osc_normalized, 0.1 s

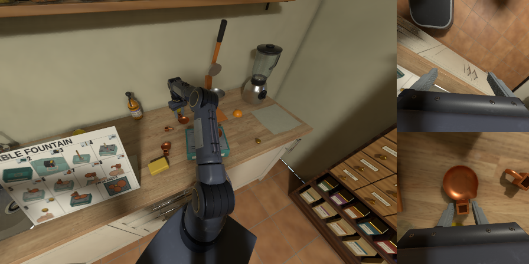R 534 -559 29, -1 0 -100, 25 97 0, 39. L 392 397 213, 0 0 -100, 0 100 0, 110. Base. Head -54 48. Camera 19 -65 639, 39 -54 -74, -81 -59 0

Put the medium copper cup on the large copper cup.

[0.000, 0.000, 0.000, 0.001, 0.004, -0.001, 0.90, 0.000, 0.000, 0.000, 0.000, 0.000, 0.000, -1.00, 0.000, 0.000, 0.000, 0.000, 0.000]
